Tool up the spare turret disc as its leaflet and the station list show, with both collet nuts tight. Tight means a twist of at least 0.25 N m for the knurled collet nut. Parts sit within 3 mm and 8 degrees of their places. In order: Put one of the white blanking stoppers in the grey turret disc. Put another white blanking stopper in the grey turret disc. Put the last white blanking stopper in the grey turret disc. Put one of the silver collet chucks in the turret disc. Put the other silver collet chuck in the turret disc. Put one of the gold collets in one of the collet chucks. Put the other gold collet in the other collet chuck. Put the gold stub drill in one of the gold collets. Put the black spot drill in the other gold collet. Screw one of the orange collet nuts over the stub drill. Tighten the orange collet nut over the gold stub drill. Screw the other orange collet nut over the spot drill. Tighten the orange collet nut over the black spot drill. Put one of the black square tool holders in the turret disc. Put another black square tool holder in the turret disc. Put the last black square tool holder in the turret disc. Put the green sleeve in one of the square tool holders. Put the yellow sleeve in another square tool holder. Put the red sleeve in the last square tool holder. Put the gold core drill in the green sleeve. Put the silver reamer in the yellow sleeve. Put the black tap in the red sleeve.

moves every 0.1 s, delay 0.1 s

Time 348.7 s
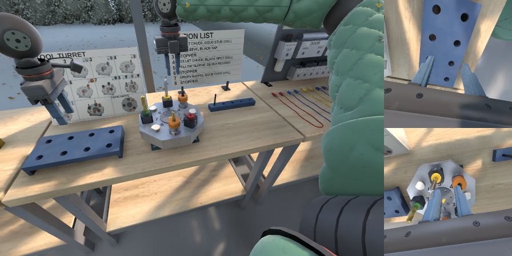C541 R486560405500600500594500534024e609507375 L406572348500600501527501404051e327507250

R548517516
R546520516e531520489
R546522516e529519488
R546524515e528520488
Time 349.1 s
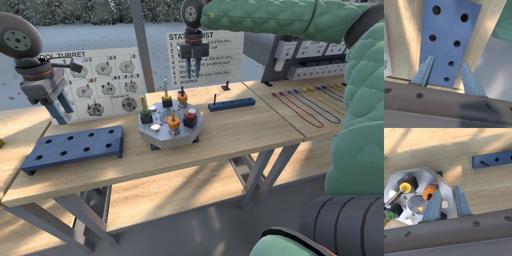C541 R505567412500600500594500534024e624516369 L406572348500600501527501404051e326507250

R544526514e525521489
R540526513e521519490
R534526511
R523523507
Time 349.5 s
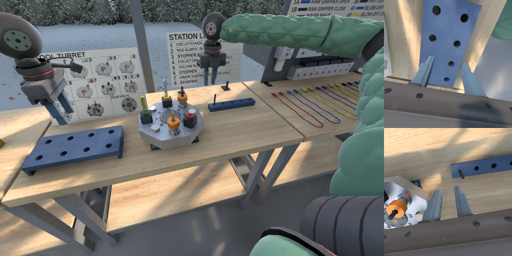C541 R523578419500600500594500534024e637524363 L406572348500600501527501404051e326507250

R513517503
R504508500
R501502499
hold
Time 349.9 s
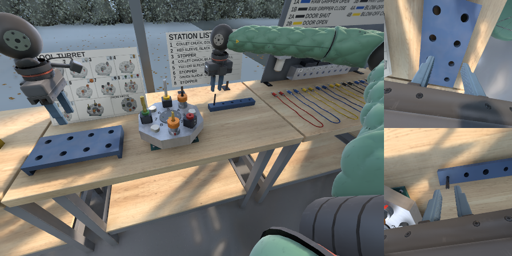C541 R530586421500600500594500534024e641528360 L406572348500600501527501404051e326507250

hold
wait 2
R499497499
R498497498
hold
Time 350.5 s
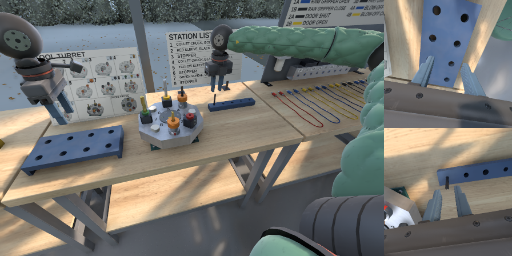C541 R530586421500600500594500534024e641528361 L406572348500600501527501404051e326507250

hold
R500498499
R500499499
R500505499
R500512499
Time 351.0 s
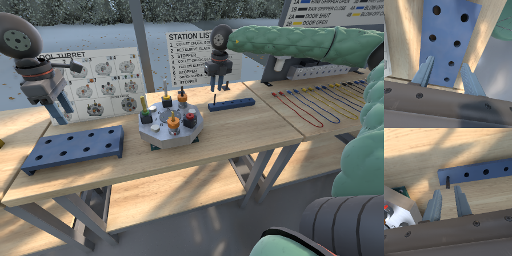C541 R530586421500600500594500534024e641528361 L406572348500600501527501404051e326507250

R500520499
R499524498e496506505
R499524498e495504505
R500518499
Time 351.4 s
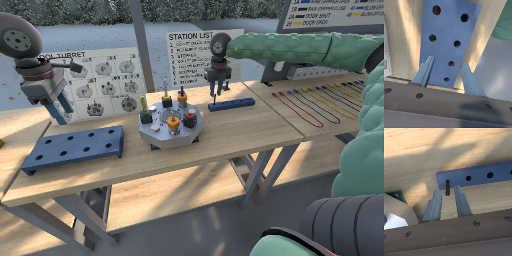C541 R530594421500600500594500534024e641531361 L406572348500600501527501404051e326507250

R500510499
hold
hold
R499498499501500500475
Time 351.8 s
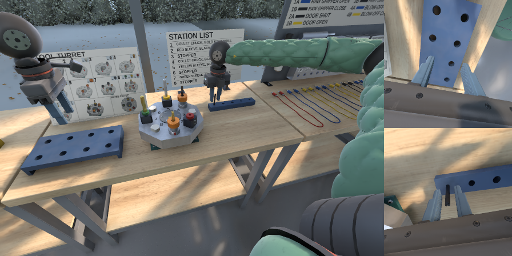C541 R530599421500600500594500534024e641532361 L406572348500600501527501404051e326507250

R499499499
R500499499500500500500
hold
hold
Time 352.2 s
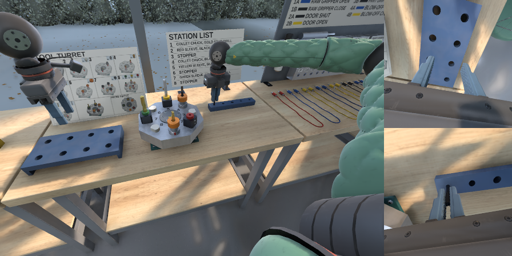C541 R529599421500600500594500534007e641532361 L406572348500600501527501404051e326507250

hold
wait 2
R499484498
R498469496
R492459486
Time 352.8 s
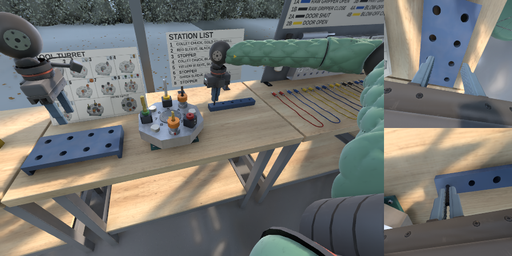C541 R530598421500600500594500534007e641532361 L406572348500600501527501404051e326507250

R486461474e493487503
R480465464e490483504
R477469459
R475473456
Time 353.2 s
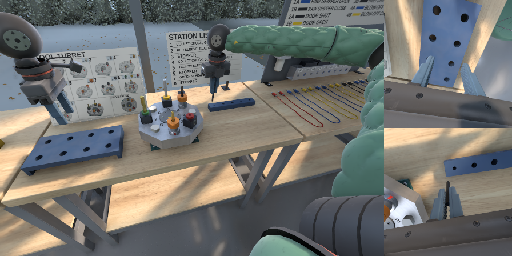C541 R525583412500600501594500534007e640527361 L406572348500600501527501404051e326507250

R475476456
R475477454e486485507
R475479455e483484508
R474481452e481483509
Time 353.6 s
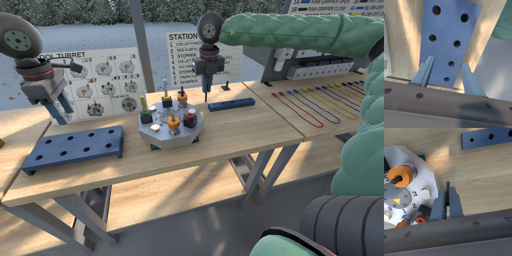C541 R515574395500600501594500534007e637521362 L406572348500600500527500404051e326507250

R473483452e478484511
R475488456e479484510
R477493460
R483501470
